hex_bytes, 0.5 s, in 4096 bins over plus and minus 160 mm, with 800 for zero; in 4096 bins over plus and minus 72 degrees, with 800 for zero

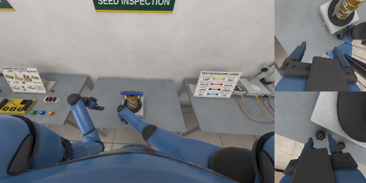R -126 910 319, 0 100 0, 83 0 56, 52. L -321 685 358, 28 91 31, 75 -1 -66, 94. Base. Camera 1720, 0 81 59, 100 0 0

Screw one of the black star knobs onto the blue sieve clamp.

80C8088728008008006B1800800800800800800000800800800
